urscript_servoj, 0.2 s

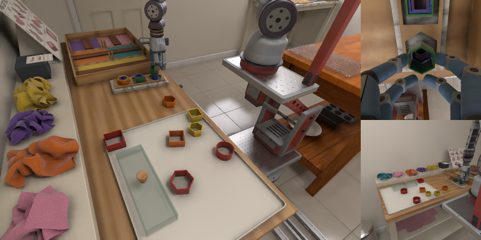R joints 39 36 123 0 21 57, 582 -288 918, 0 0 -100, -11 -99 0, 34, tips 18 -24 147, 18 26 147, -18 11 143, -18 -13 143. Torso joints 504. Base. Camera 914 527 1359, -37 -65 -67, -88 47 4
servoj([0.6847, 0.6231, 2.1459, 0.0000, 0.3694, 1.0004])
rq_move(187)
set_thumb([0.018, -0.024, 0.147])
set_index([0.018, 0.026, 0.147])
set_middle([-0.018, 0.011, 0.143])
set_ring([-0.018, -0.013, 0.143])
set_torso([0.504])
set_base([0.000, 0.000, 0.0000])

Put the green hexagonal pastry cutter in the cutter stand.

servoj([0.6847, 0.6392, 2.1448, 0.0004, 0.3542, 1.0006])
rq_move(216)
set_thumb([0.018, -0.013, 0.144])
set_index([0.018, 0.010, 0.143])
set_base([0.000, 0.000, -0.0004])
